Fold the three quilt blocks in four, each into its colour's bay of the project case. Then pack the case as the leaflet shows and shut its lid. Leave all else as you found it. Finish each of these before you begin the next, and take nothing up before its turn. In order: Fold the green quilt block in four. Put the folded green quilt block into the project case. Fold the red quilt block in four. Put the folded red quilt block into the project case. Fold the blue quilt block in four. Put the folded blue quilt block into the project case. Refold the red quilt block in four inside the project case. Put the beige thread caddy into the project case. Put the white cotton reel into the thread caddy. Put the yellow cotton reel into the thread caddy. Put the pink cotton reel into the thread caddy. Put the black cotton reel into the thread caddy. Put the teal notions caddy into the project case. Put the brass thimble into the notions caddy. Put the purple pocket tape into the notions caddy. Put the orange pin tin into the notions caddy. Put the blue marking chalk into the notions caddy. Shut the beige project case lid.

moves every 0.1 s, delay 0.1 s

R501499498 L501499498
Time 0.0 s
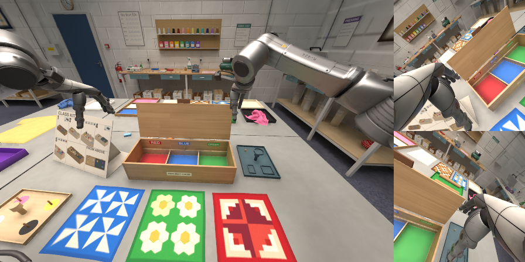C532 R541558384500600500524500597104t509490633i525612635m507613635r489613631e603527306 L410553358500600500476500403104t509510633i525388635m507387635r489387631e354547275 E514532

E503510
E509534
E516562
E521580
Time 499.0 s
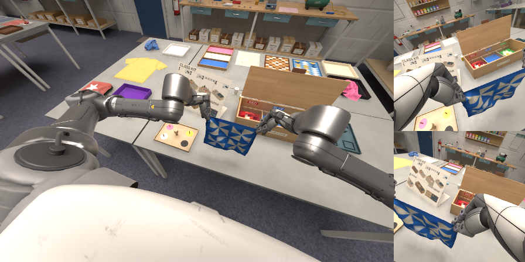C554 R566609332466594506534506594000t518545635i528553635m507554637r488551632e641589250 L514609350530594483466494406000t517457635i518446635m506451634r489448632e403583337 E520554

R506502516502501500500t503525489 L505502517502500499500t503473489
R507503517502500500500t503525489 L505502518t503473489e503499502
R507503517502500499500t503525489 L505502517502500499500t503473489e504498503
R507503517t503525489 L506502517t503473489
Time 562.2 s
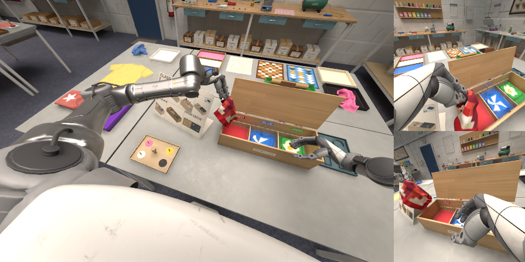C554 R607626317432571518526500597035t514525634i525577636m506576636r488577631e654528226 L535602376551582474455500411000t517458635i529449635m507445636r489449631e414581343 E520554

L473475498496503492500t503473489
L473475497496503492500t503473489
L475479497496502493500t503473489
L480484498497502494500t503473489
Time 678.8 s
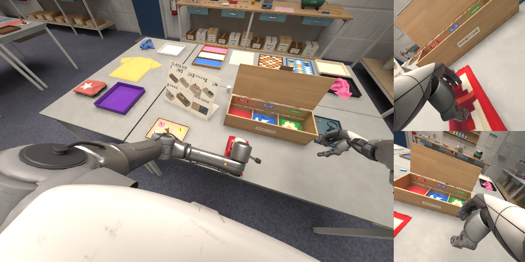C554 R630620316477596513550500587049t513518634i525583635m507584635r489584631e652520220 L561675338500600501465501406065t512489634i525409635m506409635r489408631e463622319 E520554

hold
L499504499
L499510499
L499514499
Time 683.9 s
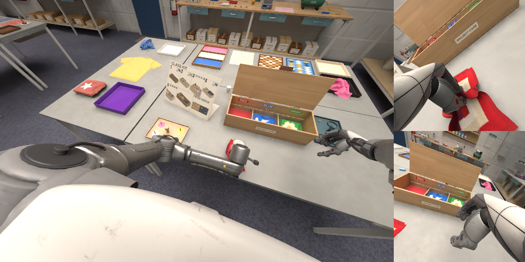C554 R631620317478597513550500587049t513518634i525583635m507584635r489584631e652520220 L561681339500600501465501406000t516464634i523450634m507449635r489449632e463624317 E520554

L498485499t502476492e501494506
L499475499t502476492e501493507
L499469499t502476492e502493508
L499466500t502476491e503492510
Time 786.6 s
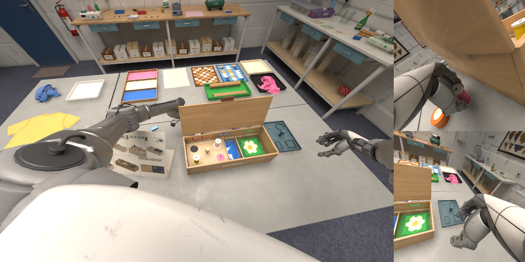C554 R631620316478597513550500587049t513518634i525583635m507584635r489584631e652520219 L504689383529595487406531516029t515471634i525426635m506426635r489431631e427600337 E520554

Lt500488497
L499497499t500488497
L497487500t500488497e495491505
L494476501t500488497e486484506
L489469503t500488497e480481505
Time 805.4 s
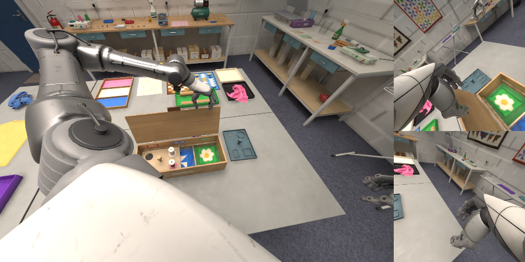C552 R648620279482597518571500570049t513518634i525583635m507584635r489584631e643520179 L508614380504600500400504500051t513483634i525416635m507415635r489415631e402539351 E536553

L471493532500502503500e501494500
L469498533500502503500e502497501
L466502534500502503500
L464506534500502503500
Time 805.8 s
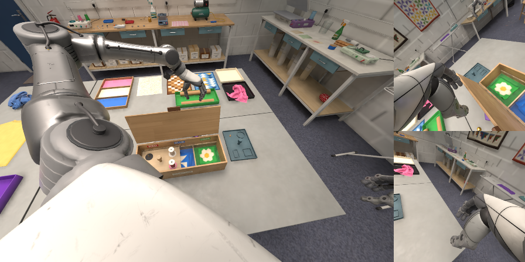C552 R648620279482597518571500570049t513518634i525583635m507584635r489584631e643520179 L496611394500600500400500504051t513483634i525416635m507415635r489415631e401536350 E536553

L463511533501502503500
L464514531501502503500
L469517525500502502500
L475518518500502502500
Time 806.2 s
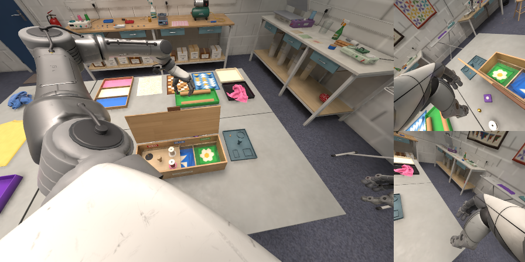C553 R648620279482597518571500570049t513518634i525583635m507584635r489584631e643520179 L480616408497600500400497507051t513483634i525416635m507415635r489415631e402539350 E536553

L482523509
L487528503501500502500e505511504
L489535501e506514504
L492541500e506521504
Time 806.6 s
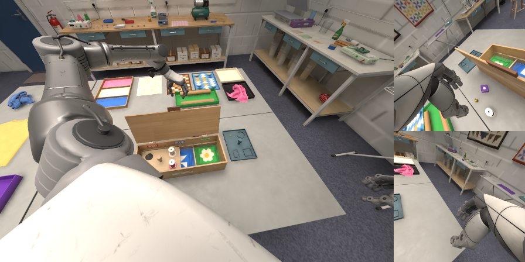C553 R648620279482597518571500570049t513518634i525583635m507584635r489584631e643520179 L472626414495600500401495509051t513483634i525416635m507415635r489415631e403545352 E536553

L493547499e509525505
L495548499
L497546499
L500545499
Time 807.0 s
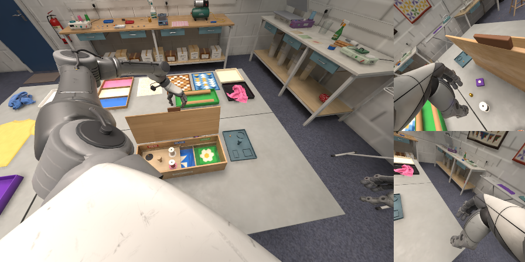C553 R648621279482597518571500570049t513518634i525583635m507584635r489584631e644521179 L469647414495600500401495509051t513483634i525416635m507415635r489415631e406555354 E536553

L500543498
L500542496
L499535496e512523502
L499525497e511516503
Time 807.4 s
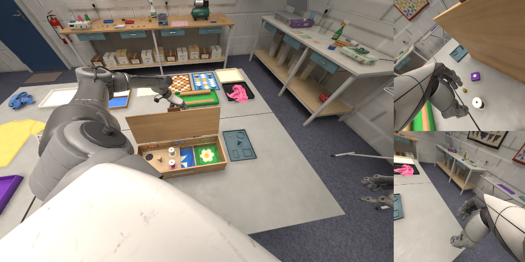C553 R648621279482597518571500570049t513518634i525583635m507584635r489584631e644521179 L469666414495600500401495509051t513483634i525416635m507415635r489415631e411569354 E536553

L500512498
hold
L500499498
hold
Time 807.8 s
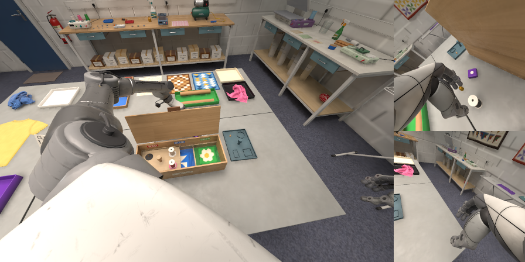C553 R648620279482597518571500570049t513518634i525583635m507584635r489584631e643520179 L469672413495600500401495509051t513483634i525416635m507415635r489415631e414572355 E536553

hold
hold
L500499499
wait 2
L500504498
L500510498
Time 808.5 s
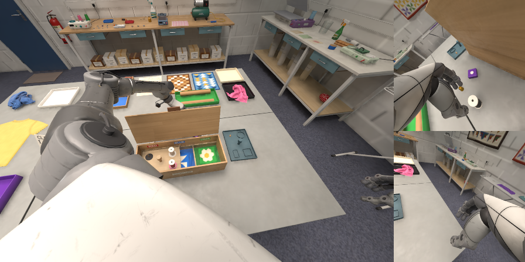C553 R648620279482597518571500570049t513518634i525583635m507584635r489584631e643520179 L469672413495600500401495509051t513483634i525416635m507415635r489415631e414572355 E536553

L500515498
L500518499
L501520499
L500520499
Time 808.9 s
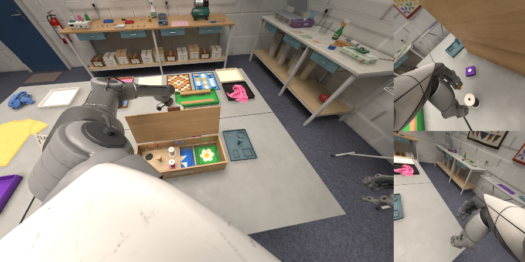C553 R648620279482597518571500570049t513518634i525583635m507584635r489584631e643520179 L469680413495600500401495509051t513483634i525416635m507415635r489415631e416577355 E536553

L499519498
L499519498
L500519499
L500519499
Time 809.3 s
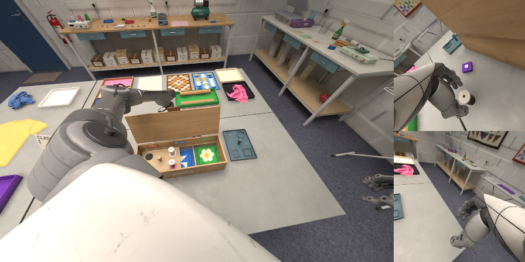C553 R648620279482597518571500570049t513518634i525583635m507584635r489584631e643520179 L469689413495600500401495509051t513483634i525416635m507415635r489415631e421584354 E536553

L500516499
L500511499
L499505499
hold
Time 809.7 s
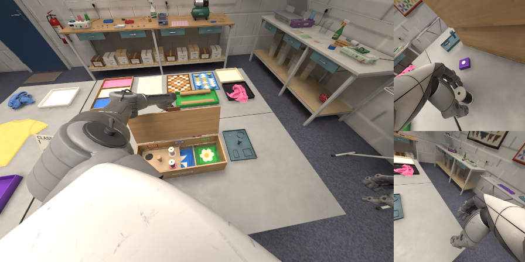C553 R648620279482597518571500570049t513518634i525583635m507584635r489584631e643520179 L469695413495600500401495509051t513483634i525416635m507415635r489415631e426590353 E536553

L499499499
hold
L500499499t500497500i500502500m500502500r500502500
Lt501494500i500505500m500505500r500505500
Lt502491500i500508500m500508500r500508500
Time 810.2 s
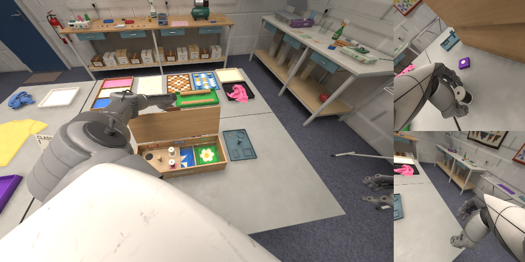C553 R648620279482597518571500570049t513518634i525583635m507584635r489584631e643520179 L469695413495600500401495509049t513482635i525417635m507416635r489416631e427591353 E536553

Lt502490500i500510500m500510500r500510500
Lt502490500i500510500m500511500r500511500
Lt501496500i500505500m500505500r500505500
Lt500499499i500502499m500500499r500504500
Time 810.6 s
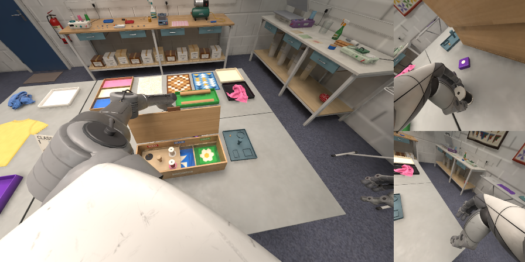C553 R648620279482597518571500570049t513518634i525583635m507584635r489584631e643520179 L469695413495600500401495509029t515473635i525427636m507428636r489429631e427590353 E536553

Lt501492498i499504499m500500499r500503500
Lt501486496i499507498m500502499
Lt501484496i499509498m500504499r500502500
Lt501486497m500505499
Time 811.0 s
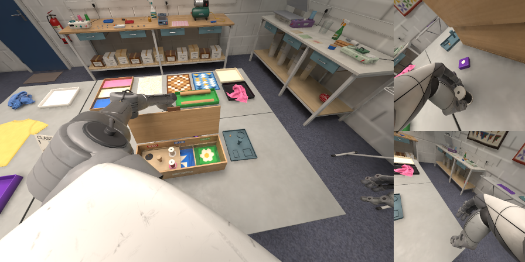C553 R648620279482597518571500570049t513518634i525583635m507584635r489584631e643520179 L469695413495600500401495509028t515471634i525426636m507427635r489432631e427590353 E536553

Lt501487497
Lt501487497
Lt501487497
Lt501487497
Lt501487497
Lt501487497
Lt501487497
Lt501487497
L500497499t501487497
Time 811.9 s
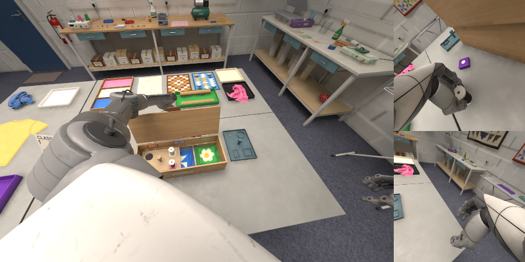C553 R648620279482597518571500570049t513518634i525583635m507584635r489584631e643520179 L469695413495600500401495509027t515471634i525427636m507428635r489433631e427590353 E536553

L500489500t501487497e498491504
L500478500t501487497e491482505
L500467500t501487497e484476504
L499461500t501487497e482473504
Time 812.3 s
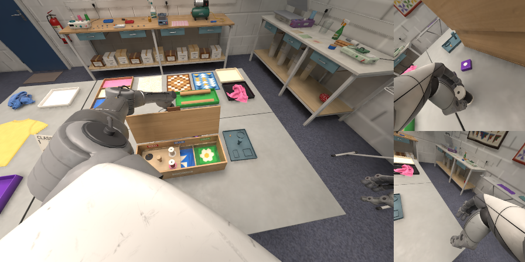C553 R648620278482597518571500570049t513518634i525583635m507584635r489584631e643520179 L469689413494600500401494509027t515471634i525427636m507428635r489433631e424586354 E536553

L500458499t501487496i499510497e483472504
L500457499t501486496i499511497m500505498r500501500e484472502
L501457500t501487497e488473503
L500458500t501486497m500503499e489474501
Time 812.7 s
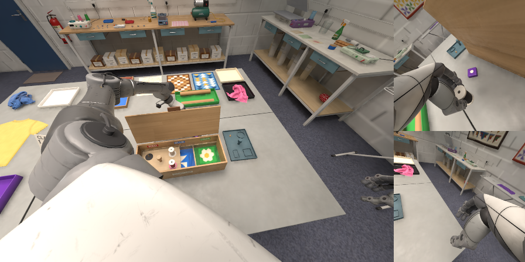C553 R648620279482597518571500570049t513518634i525583635m507584635r489584631e643520179 L469672414494600501401494509026t515470634i526427635m507430635r489433631e415573355 E536553

L500458499t501486497e489473499
L499458498t501486497
L497458498t501486497
L496457499t501486497
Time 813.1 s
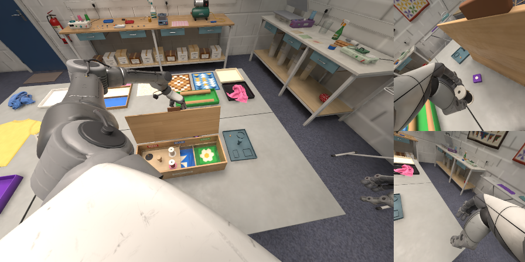C553 R648621279482597518571500570049t513518634i525583635m507584635r489584631e643520179 L469654414494600501401494509026t515470634i526427635m507429635r489434631e408561354 E536553

L494457498499499499500t501486497
L492456497t501486496
L490457496500499500500t501486496e490473493
L489459495500499500500t501486496
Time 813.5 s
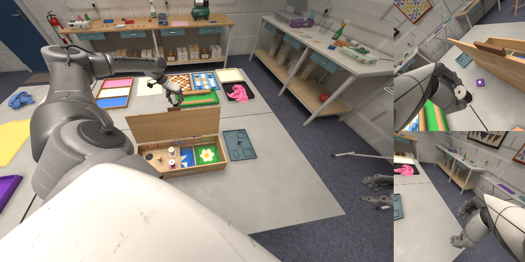C553 R648620279482597518571500570049t513518634i525583635m507584635r489584631e644520179 L466636413495600501400495508026t515470634i526427635m507429635r489434631e402550351 E536553

L487461494500499500500t501486497
L486464493499498500500t501486497
L485467491499498500500t501486497
L483470487499498500500t501486496
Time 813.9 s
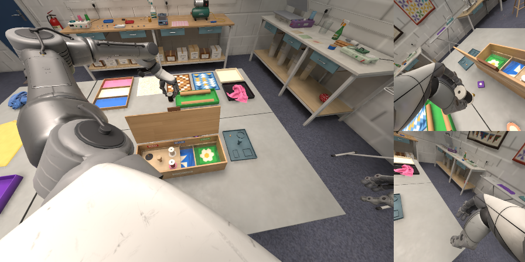C553 R648620279482597518571500570049t513518634i525583635m507584635r489584631e644520179 L461620411495600501400495505026t515470634i526427635m507429635r489434631e397538346 E536553

L479473479500498500500t501486496
L476476471500498500500t501486496
L476482466499497500500t501486497
L479489464499497500500t501486497
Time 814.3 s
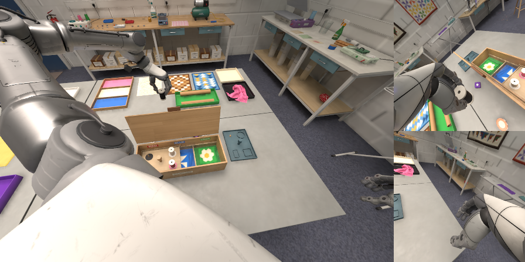C553 R648620279482597518571500570049t513518634i525583635m507584635r489584631e644520179 L452609402495600501400495502026t515470634i526427635m507429635r489434631e389527337 E536553

L484495463t501486497
L487499461499499500500t501486496
L489500459499498500500t501487496
L489500458t501487496
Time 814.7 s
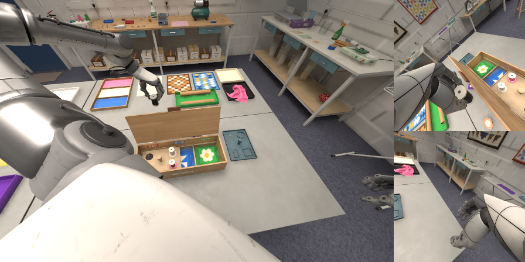C552 R649620279482597518571500570049t513518634i525583635m507584635r489584631e644520179 L445608386494600500400494499026t515470634i526427635m507430635r489434631e385514325 E536553

L488500459t501487496e495480475
L488501461500499499500t501487497
L487506464t501487497
L485514466499501500500t501487497i498511497
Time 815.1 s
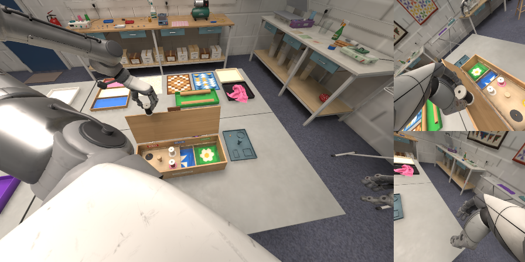C552 R648620279482597518571500570049t513518634i525583635m507584635r489584631e644520180 L440608369495600501400495497026t515470634i526427635m507430635r489434631e383504314 E536553

L484523469t501486496
L484529472499502500500t501486496
L484532475t501487497
L485533478500502500500t501487497
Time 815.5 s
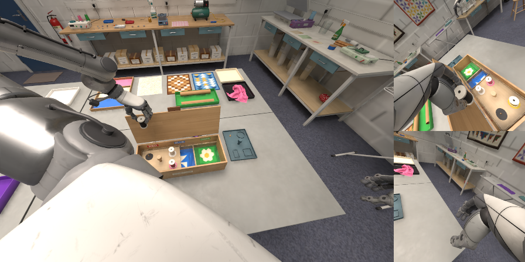C552 R649620279482597518571500570049t513518634i525583635m507584635r489584631e644520180 L434619357495600500400495499026t515470634i525427635m507430635r489434631e382502310 E536553

L486533483500504501500t501487497
L488533486500506501500t501486497
L488536488500506501500t501486497
L488538490500506501500t501486496
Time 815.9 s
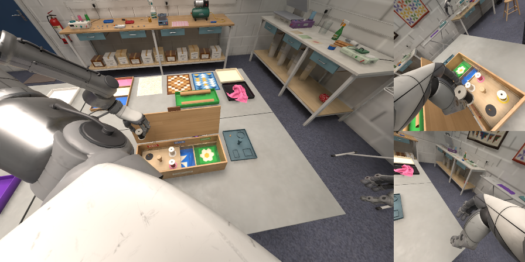C552 R649620279482597518571500570049t513518634i525583635m507584635r489584631e644520180 L428634350495600500400495506026t515470634i525427635m507430635r489434631e381508315 E536553

L489539491500507501500t501487496
L491540492500507501500t501487496
L494540494500505501500t500487497
L497539496500504501500t500487497
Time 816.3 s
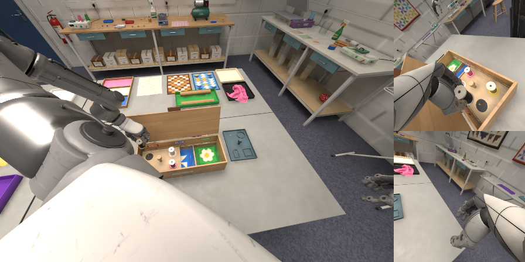C552 R649620279482597518571500570049t513518634i525583635m507584635r489584631e644520180 L424651347494600501401494515026t515470634i525427635m507430635r489434631e382519324 E536553

L498539498t500487497
L499538498t500486497
L499532498t500486497
L500523499t500486497e501523506
